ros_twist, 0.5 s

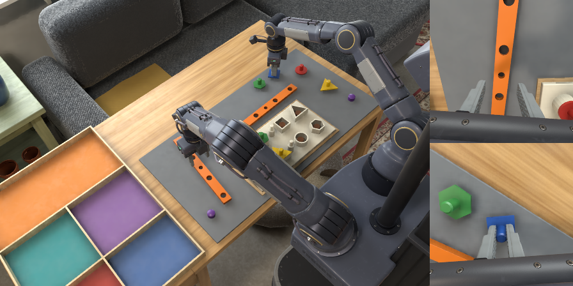R 658 -236 33, 0 0 -100, 60 -80 0, 15. L 517 267 82, 0 0 -100, -11 -99 0, 50. Base. Camera -159 672 1233, 48 -34 -81, -65 -75 -7

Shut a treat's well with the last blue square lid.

right_twist: {linear: {x: -0.001, y: 0.000, z: 0.091}, angular: {x: 0.00, y: 0.00, z: 0.00}}
right_gripper: {position: 0.010}
left_twist: {linear: {x: 0.000, y: 0.000, z: 0.000}, angular: {x: 0.00, y: 0.00, z: 0.00}}
left_gripper: {position: 0.050}
cmd_vel: {linear: {x: 0.000, y: 0.000}, angular: {z: 0.000}}
